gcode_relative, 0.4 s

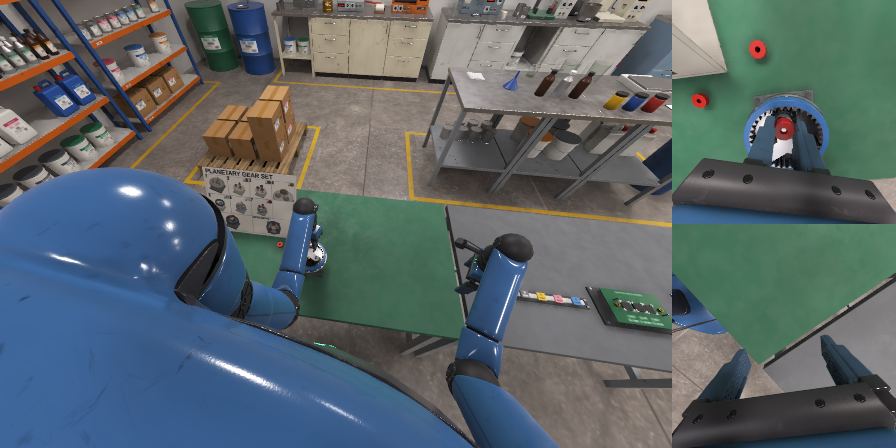R 561 -170 210, 6 6 -100, 100 -2 6, 94. L 444 378 111, 0 0 -100, 11 -99 0, 26. Base. Camera 92 38 907, 50 31 -81, 53 -85 0

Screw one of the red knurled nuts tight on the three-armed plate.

T2 G91 G1 X0.0 Y0.0 Z0.0 A0.0 B0.0 C-29.5 S21.2
